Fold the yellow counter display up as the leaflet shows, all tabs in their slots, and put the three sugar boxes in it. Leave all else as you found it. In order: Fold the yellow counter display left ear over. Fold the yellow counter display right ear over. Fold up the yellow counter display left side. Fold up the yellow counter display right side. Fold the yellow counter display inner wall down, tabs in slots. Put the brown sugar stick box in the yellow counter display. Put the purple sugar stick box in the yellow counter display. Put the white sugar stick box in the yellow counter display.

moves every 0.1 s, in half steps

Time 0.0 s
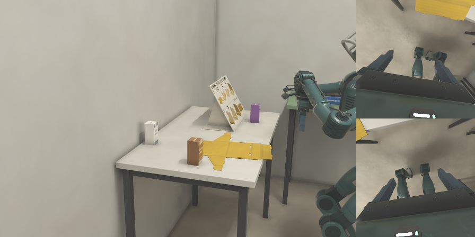C516 R664633720500600502525498597110e685609784 L640623645500600499527501596110e651601578

hold
R500494500 L500494500
R500480500e500482500 L500480500e500482500
R500464500e500464500 L500464500e500464500
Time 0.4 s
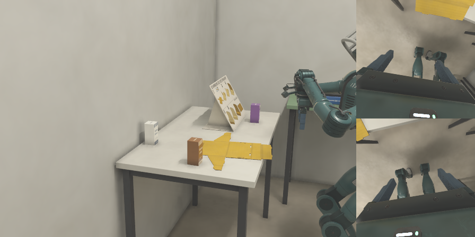C516 R664629720500600502525498597110e685608784 L640620645500600499527501596110e650599579

R500454500e500454500 L500452500e500454500
R500450500e498452500 L500450500e498452502
R500454500e498456498 L500454500e498458502
R500462500e500462500 L500462500e500462500
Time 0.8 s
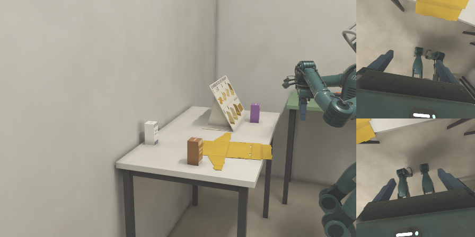C516 R664619720500600502525498597110e685598784 L640610645500600499527501596110e650589579

R500474500e504468502 L500474500e502466498
Le504480496
hold
R500500500
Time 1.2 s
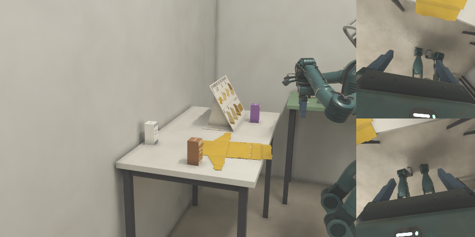C516 R664617720501600502525498597110e685594784 L640608645500600499527501596110e651585578

hold
hold
hold
Le504478494
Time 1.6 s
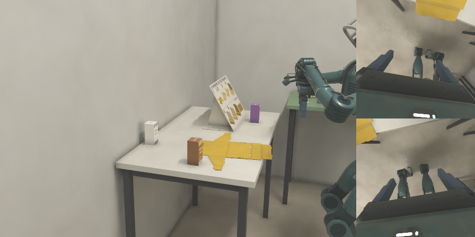C516 R664617720500600502525498597110e685593784 L640608645500600499527501596110e651585578

Le509456484
Le511454481
Le509456488
Le512458489
